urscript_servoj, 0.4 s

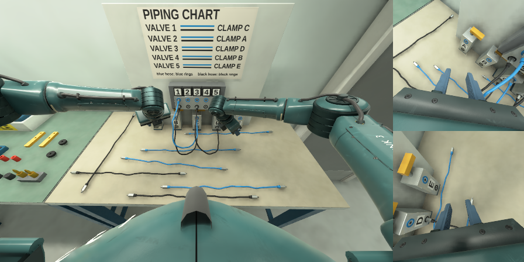R joints 84 20 -103 78 60 -94 128, 559 -186 122, 23 -51 -83, -92 -40 -1, 33. L joints 97 35 -108 107 57 -83 105, 536 179 197, 51 27 -82, 46 -89 0, 37. Torso joints 488. Base. Head 0 45. Camera 110 0 568, 71 0 -71, 0 -100 0
servoj([1.4694, 0.3475, -1.8025, 1.3584, 1.0542, -1.6474, 2.2412]) # right
rq_move(179) # right
servoj([1.7014, 0.6093, -1.8798, 1.8591, 0.9938, -1.4414, 1.8304]) # left
rq_move(170) # left
set_torso([0.488])
set_base([0.000, 0.000, 0.0000])
set_head([-0.0007, 0.7865])

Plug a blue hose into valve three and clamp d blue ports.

servoj([1.4337, 0.2959, -1.7665, 1.2378, 1.1338, -1.7613, 2.4388]) # right
servoj([1.6115, 0.6280, -1.9120, 1.8381, 0.9443, -1.5091, 2.0404]) # left
set_torso([0.486])
set_head([-0.0007, 0.7843])
